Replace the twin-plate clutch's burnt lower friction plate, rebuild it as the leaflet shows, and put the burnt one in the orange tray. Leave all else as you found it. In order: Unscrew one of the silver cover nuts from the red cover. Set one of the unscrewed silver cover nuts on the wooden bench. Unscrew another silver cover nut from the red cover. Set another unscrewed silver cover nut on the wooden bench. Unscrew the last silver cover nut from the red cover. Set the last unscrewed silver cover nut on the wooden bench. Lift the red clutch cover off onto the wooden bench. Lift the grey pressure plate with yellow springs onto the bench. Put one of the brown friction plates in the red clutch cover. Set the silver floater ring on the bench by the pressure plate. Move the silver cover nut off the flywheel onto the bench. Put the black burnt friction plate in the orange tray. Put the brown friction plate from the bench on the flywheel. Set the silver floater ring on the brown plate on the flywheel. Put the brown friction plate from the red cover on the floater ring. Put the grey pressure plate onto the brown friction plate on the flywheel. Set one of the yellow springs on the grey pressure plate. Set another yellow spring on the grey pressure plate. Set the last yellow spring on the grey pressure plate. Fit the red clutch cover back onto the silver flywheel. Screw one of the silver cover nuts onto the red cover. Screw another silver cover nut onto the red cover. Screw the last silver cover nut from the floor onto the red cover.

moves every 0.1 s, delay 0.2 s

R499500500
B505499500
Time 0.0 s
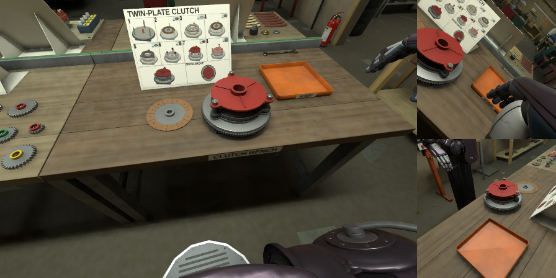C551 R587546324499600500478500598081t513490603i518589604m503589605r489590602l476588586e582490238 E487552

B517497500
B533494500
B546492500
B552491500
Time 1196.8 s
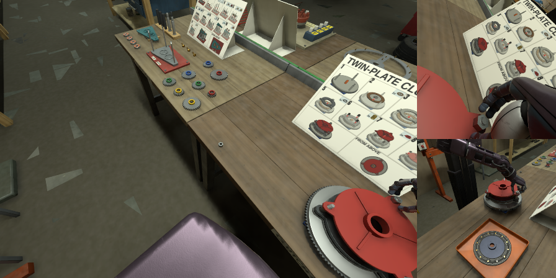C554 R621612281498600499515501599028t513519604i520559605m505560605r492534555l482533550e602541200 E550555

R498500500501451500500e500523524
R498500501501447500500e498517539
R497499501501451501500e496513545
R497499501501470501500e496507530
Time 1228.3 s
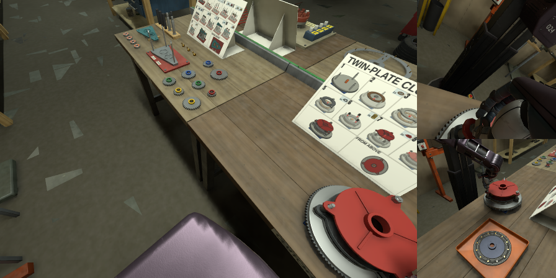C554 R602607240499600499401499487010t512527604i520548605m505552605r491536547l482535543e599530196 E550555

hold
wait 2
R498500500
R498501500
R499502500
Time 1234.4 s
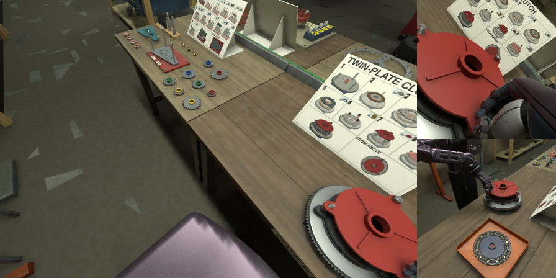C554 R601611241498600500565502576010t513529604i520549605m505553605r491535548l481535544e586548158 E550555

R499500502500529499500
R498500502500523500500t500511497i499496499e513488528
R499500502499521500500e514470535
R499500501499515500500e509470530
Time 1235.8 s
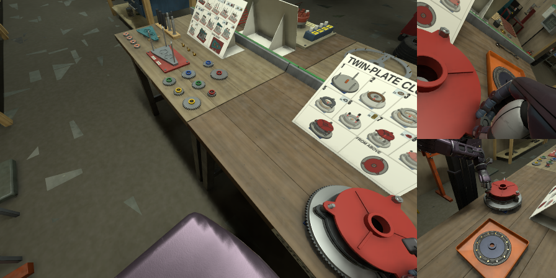C554 R602611242499600501599501513012t513527605i520549605m505554605r491536547l481535543e597538180 E550555

Rt500494500i500507500m500503500r500499504l501498504
Rm500499500
Rr500498504l501499504
Rr500499504l500500503
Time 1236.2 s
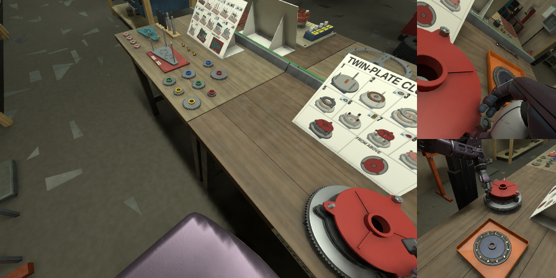C554 R601611241499600501599501513029t513519605i520560605m505561605r491535550l482533545e597538180 E550555

Rr500499503l500500503
hold
Rr500500501
hold
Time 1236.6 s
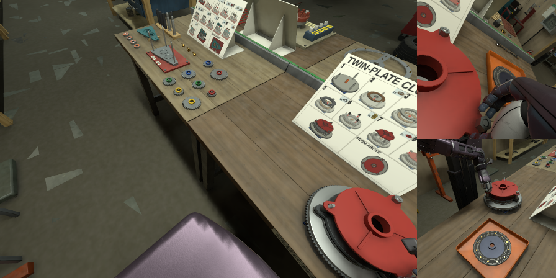C554 R601611242499600501599501513029t513519605i520560605m505560605r491534555l482533550e597538180 E550555

hold
R499500500500479500500
R499500500500457500500e479522447
R499499499501447500500e471530439
R500499497501447500500e471525451
R500499499501450500500
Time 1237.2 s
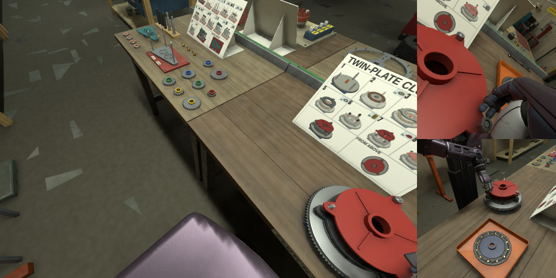C554 R601612242498600500592502540029t513519605i520560605m505560605r491534555l482533550e593542170 E550555

R500498501502453500500
R501499501502456500500
R501499501502457500500
R501499500501458500500
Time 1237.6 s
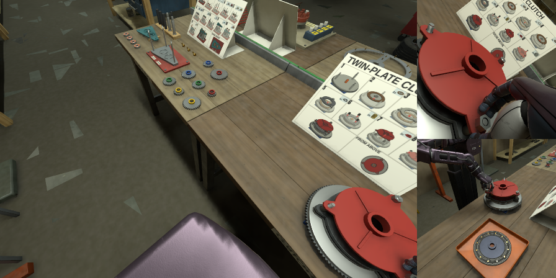C554 R601611241498600498544503590029t513519605i520560605m505560605r491534555l482533550e585548157 E550555

R500499500501455500500
R499499501501451500500
R499499501501446500500
R499500501501445501500
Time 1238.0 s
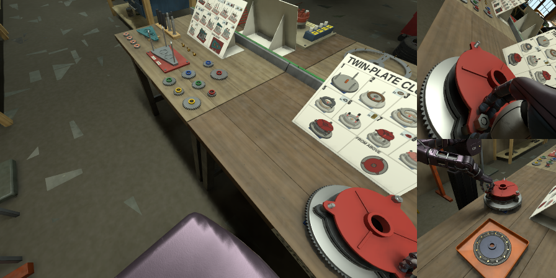C554 R602611240499600499475501597029t513519605i520560605m505560605r491534555l482533550e589546162 E550555

R498500501501445501500
R498500501500444500500
R498500500500445500500e516490546
R499500501500446500500e513470554
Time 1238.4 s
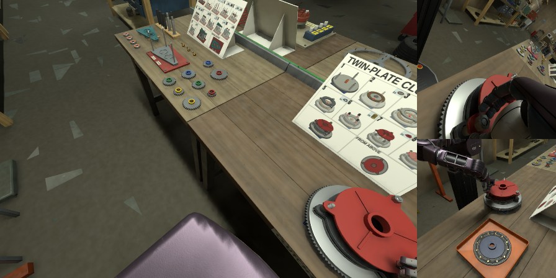C554 R602611240499600499420499561029t513519605i520560605m505560605r491534555l482533550e595546173 E550555

R500499500500458499500e508463549
R501498499499478499500e502477527
Re500492508
R499500498
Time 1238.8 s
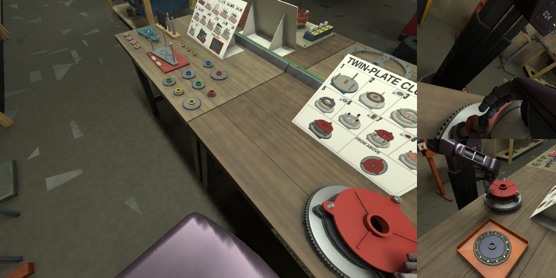C554 R602612240499600500401499490029t513519605i520560605m505560605r491534555l482533550e600537194 E550555

hold
Rt500506500i500495500m500495500
hold
Ri500495500m500494500
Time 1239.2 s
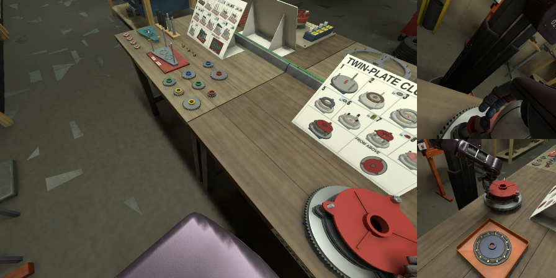C554 R602612240499600499401499487028t513519605i520560605m505559605r491534555l482533550e600536195 E550555

Rt500505500i500495500m500494500
Rt500503500i500497500m500498500
Rt500505499i500497500m500498499
Rt501509497i499496499m500496498r500500498l501500498
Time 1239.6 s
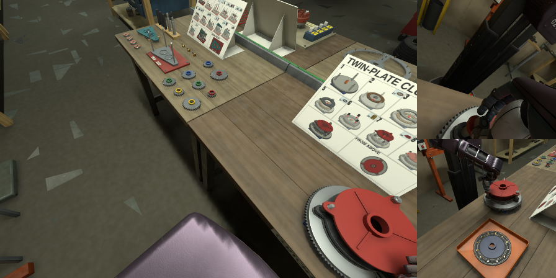C554 R602612240499600499401499487015t513525605i520553605m505552606r491534555l482533550e600536195 E550555

Rt501513496i499495498m500493497
Rr500500497
Rt500510497m500493497l501500498
Rt500508498m500494498r500500498
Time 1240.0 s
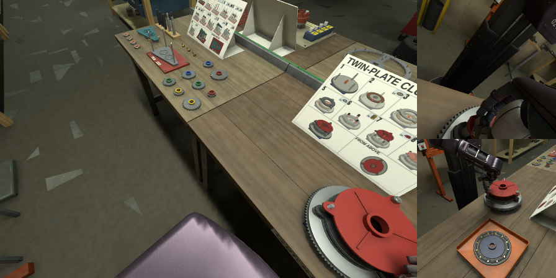C554 R602612240499600499401499488011t513528604i520550605m505552605r491534553l482533548e600536195 E550555

Ri500498500r500500498l500500498
Rr500500498l500500498
Rr500500498
R499499500500509500500
R498499500500526500500r500501498l500501498
R498499500500539499500e494513462
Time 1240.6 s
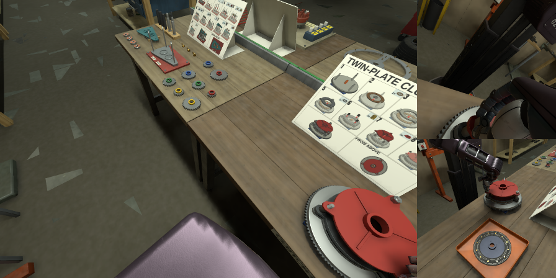C554 R602612240499600499400499492011t513527604i520550605m505552605r492534550l482533545e600536194 E550555

R498499500500544499500e490520453
R498499499500544500500e487521454
R498499500500544500500r500501499l500501499e485515458
R498500500500544500500t501510497e483510462
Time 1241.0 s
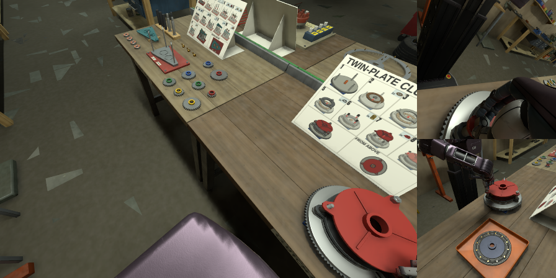C554 R602612240499600499412500548011t513527604i520550605m505552606r492535548l482534544e597543178 E550555

R498500500500544500500t501511497i499497499m499493497e482509464
R498500500500544500500t501510497r500501499
R498500500500544500500
R498500500499544500500
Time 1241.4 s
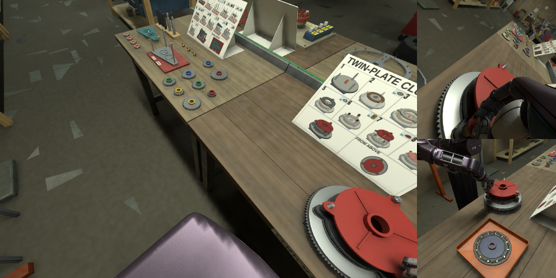C554 R601611240498600499457500590010t513528604i520550605m505552606r492536547l482535543e590546163 E550555

R498500500499542499500
R498500500499542499500
R499500501500542500500m500491497
R499500501500543500500t501509497i499496498m500491496
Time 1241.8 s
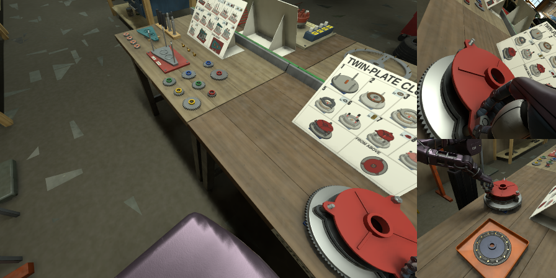C554 R601611240498600499517501599010t513529604i520550605m504553606r492536547l482535543e584548156 E550555

R500500501499543499500
R500500501499544499500
R500500501499545499500t500510496
R500499500500541499500
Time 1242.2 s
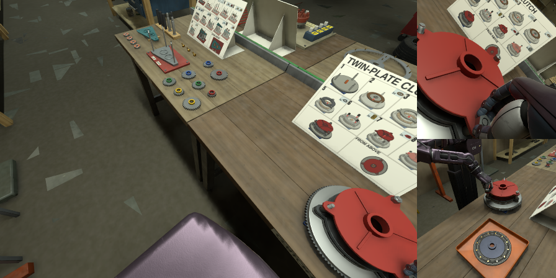C554 R601612241498600500570502571010t514529604i519550605m505552605r492536547l482535543e586549159 E550555

R500499500500533499500i500495499
R500500500499524500500t499509497i500496499m500492497
R499500501499520500500t499507498i500498499m500494497
R499499500499519500500m500494498e513466534
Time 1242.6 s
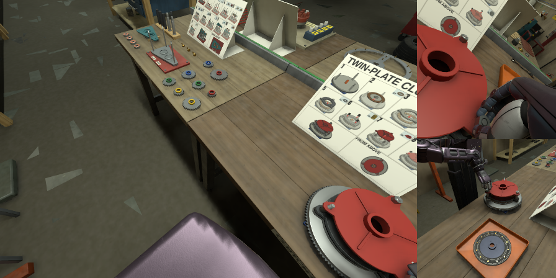C554 R602612241498600501595501531010t514528604i520550605m505552605r492536547l482535543e593548169 E550555

R500499499499513500500e509465527
Ri499497500e503481512
R499499499500501500500
Rt499508498i499498500
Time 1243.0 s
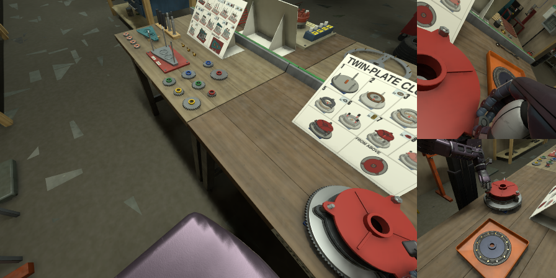C554 R602612241499600500599501513011t514528604i520550604m505552605r492536547l482535543e597540178 E550555

Rt499509497m500494497
R499500500t499505498m500497498
Rt500501500i500499500m500499500
Rt500498500i500502500m500502500
Rt500496500i500504500m500504500
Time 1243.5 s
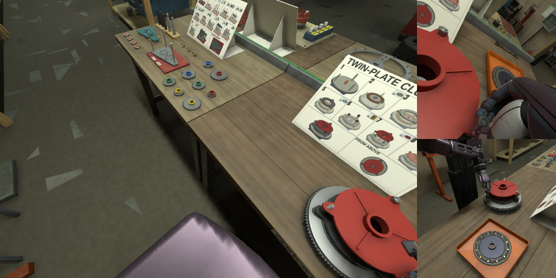C554 R602612241499600501599501513011t514527604i520550605m505552605r492536547l482535543e597539178 E550555

Rt499493500i500509500m500508500r500500501l500500501
Rt499493500i500510500r500499503l500499503
Rt499496500i500506500m500504500l500498505
Rr500498505l500499503
Ri500499500r500500503
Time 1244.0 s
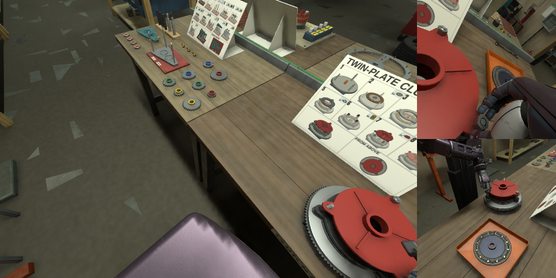C554 R602612241499600501599501513025t513521604i520558605m505559605r492536548l482535544e597539179 E550555

Rr500500503l501500501
Rr500500502
Rl500500501
Rr500500502l500500501
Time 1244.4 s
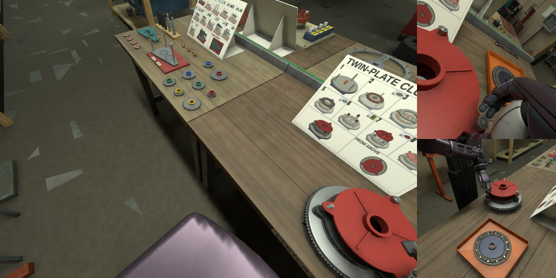C554 R602612241499600501599501513028t513519604i520559605m505560605r492534553l482533547e597539179 E550555

R499499500500498500500l500500501
R499500501500481500500r500500501l500500501
R498500501500460500500l500500501e479522452
R498500500501449500500l500500501e471530442
R499500498501447500500
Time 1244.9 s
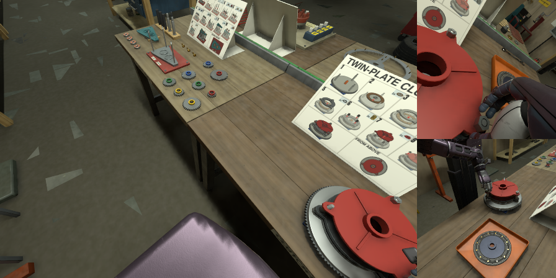C554 R602612241498600500592502538028t513519604i520559605m505560605r492534555l482533549e593542170 E550555

R500499499501450500500
R500499501501453500500
R500499501501456500500
R500499501501458500500
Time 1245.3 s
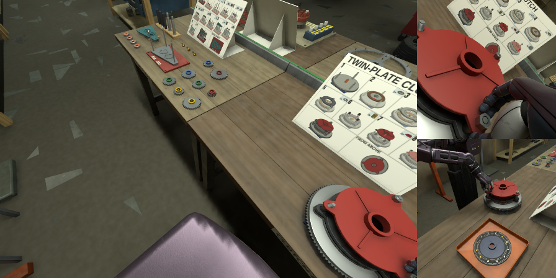C554 R601611241498600499552502586028t513519604i520559605m505560605r492534555l482533550e586547158 E550555

R501499501502458500500
R501499501501455500500
R500499501501451501500
R498499501501447501500
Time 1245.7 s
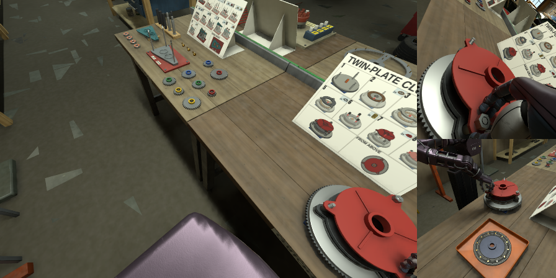C554 R602611240499600499494501600028t513519604i520559605m505560605r492534555l482533550e585547158 E550555

R498499502501445501500
R498499501501444500500e521504539
R499499501501444500500e518504540
R499500500500447500500e516496544
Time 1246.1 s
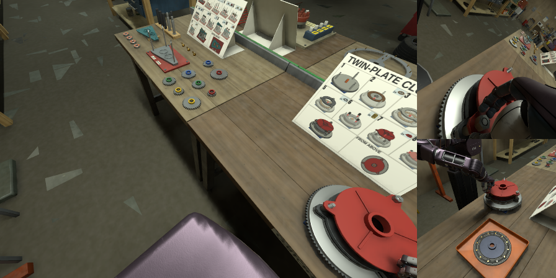C554 R602611240499600499428500569028t513519604i520559605m505560605r492534555l482533550e593545169 E550555

R498500501500449500500e513477549
R498500501500457500500e508465549
R500498500499474499500e503473532
R500498498499490499500e501488513
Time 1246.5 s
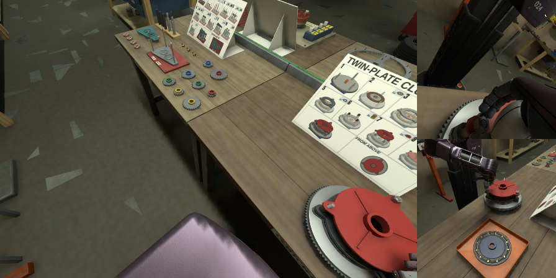C554 R601611241499600500400499503028t513519604i520559605m505560605r492534555l482533550e599543186 E550555

hold
hold
Rt500501500i500499500m500499500
Rt500505500i500495500m500495500
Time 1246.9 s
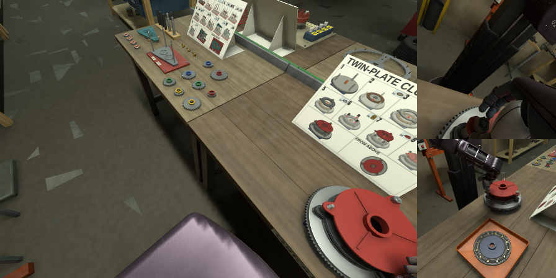C554 R602612240499600499401499487028t513519604i520559605m505560605r492534555l482533550e600536195 E550555

hold
Rt500504500i500495500m500495500
Rt500504500i500495500m500495500
Ri500496500m500495500
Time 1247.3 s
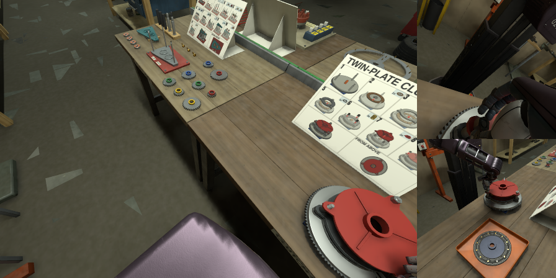C554 R602612240499600499401499487020t513523604i520555605m505555605r492534555l482533550e600536194 E550555

Rt500504500i500497500
Rt500503499m500499499
Rt500508498i499497499m500497498r500500498l500500499
Rt501512496i499495498m500494497l501500498
Rr500500498
Rt500510497r500500498l501500498
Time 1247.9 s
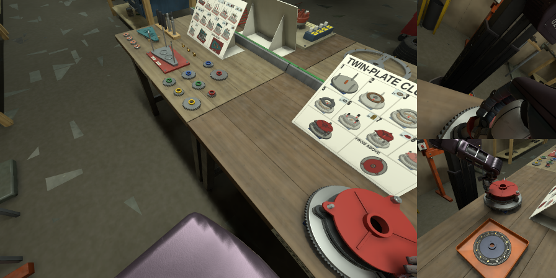C554 R602612240499600499401499488012t513527604i519549605m505552605r492534554l482533549e600536195 E550555

Rt500508498i500498499r500500498l500500498
Rr500500498
Rr500500498l500500498
Rr500500498
R498499501500504500500
R498499501500519500500r500500498l500501498
R498500500500534500500e495510468
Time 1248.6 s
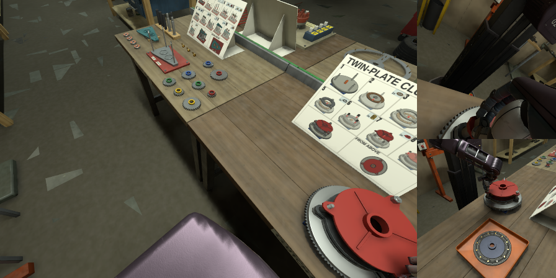C554 R602612240499600499401499488011t513527604i520549604m505551605r492534550l482533545e600536194 E550555

R498500500500542499500e492516458
R498500500500544500500r499501499l500501499e489520456
R498500500500544500500e486519456
R499500500499544500500t500511497i499497500m500494498
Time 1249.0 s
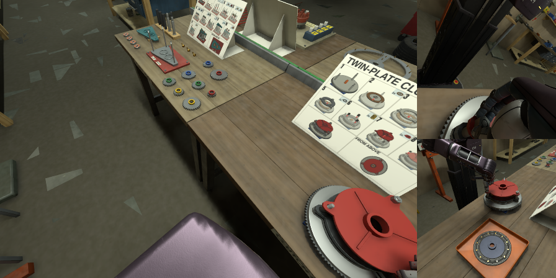C554 R602612240499600499406500535011t513527604i520549604m505551605r492534548l482534543e597542180 E550555

R499500500499545500500t501512496i499497499r500501499
R498500500500544500500i499496499m500492497
R499500500500544500500r500501499
R499501500500543500500
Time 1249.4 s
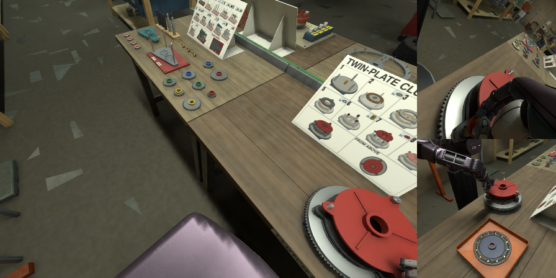C554 R602612240499600498445500584010t513528604i519549605m505552605r491535547l482535543e591546165 E550555

R499501500499543499500e484509478
R499501500499542499500
R499501500499542500500
R499501500500543500500
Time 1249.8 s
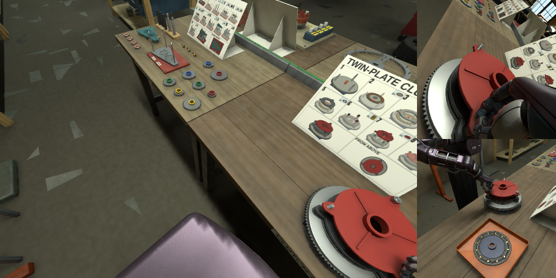C554 R602611240498600499503501600010t513529604i519549605m506552605r491536547l482535543e585548156 E550555

R499501500499543500500
R499500500499544499500
R500500500499544499500t501509497i499495498m499490496
R500500500499544499500
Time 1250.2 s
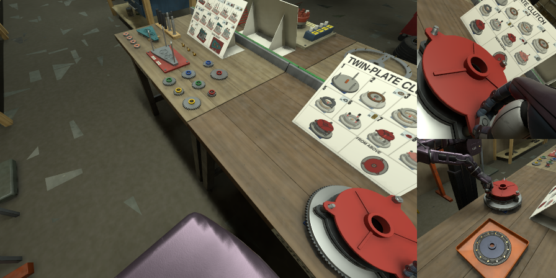C554 R601611241498600500559501581010t513529604i520549605m506553606r491536547l482535543e586548158 E550555

R500500500499536499500
R499500500499527500500
R498500501499521500500t499508498i500496499m499492497
R498500501499520500500t499507498i500497499m499493497
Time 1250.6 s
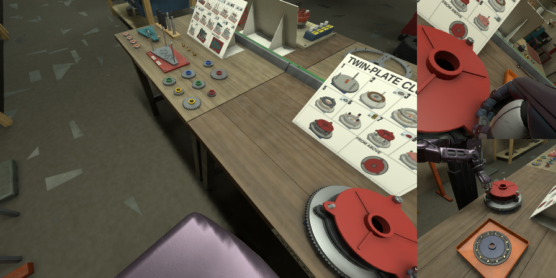C554 R602611241499600501593501537010t514528604i519549605m505551605r491536547l482535543e592548168 E550555

R499500499499516500500t499508498i499496499e511463532
Rt500509497m500491496
R499500499499503500500t500508497m500492497
Rt500510497
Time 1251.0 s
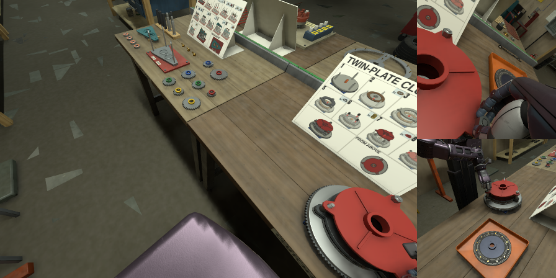C554 R601611241499600501599501514010t514528604i520549605m505552605r491536547l482535543e597539178 E550555

hold
Rt499508498m500494498
Rt500503499i500499499m500498499
Rt500499500i500501500m500501500
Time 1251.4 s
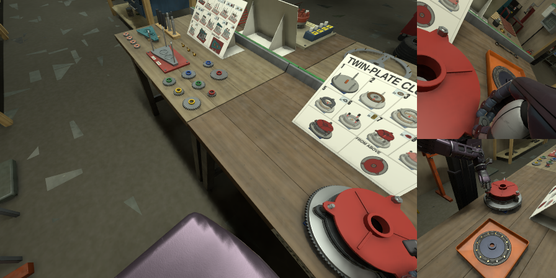C554 R602611241499600501599501512010t514528604i520549605m505552605r491536547l482535543e597539179 E550555

Rt500497500i500503500m500503500
Rt499495500i500505500m500505500
Rt499491500i500509500m500508500r500499503l500499503
Rt499494500i500510500m500505500
Ri500505500r500498506l500498505
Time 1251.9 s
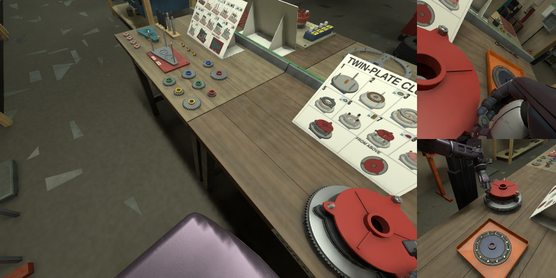C554 R602612241498600501599501512018t514524604i520554605m505556605r491536547l482535543e597539179 E550555

Rt499499500r500499504l500500503
Ri500499500r500500503l500500502
Rr500500502l500500501
Rl500500501
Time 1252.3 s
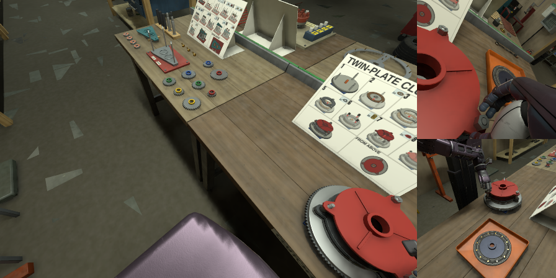C554 R602612241498600501599501512029t513519604i520560605m505560605r492534553l482534548e597539179 E550555

Rr500500502l501499502
hold
R499499500500488500500r500500501
R499499501500467500500e484515460
R499500500500452500500e475526444
R499500498501447500500e470527447
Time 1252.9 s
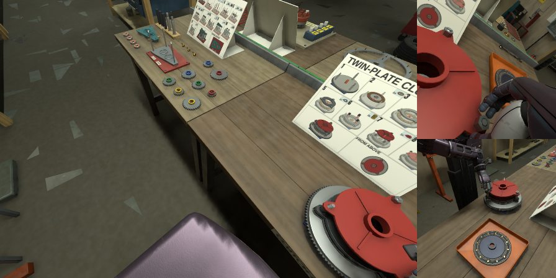C554 R602611241498600500597502524029t513519604i520560605m505560605r492534555l482533550e596539176 E550555

R500500498501448500500e473518460
R500499500501453500500
R500498502501456500500
R500499502502458500500
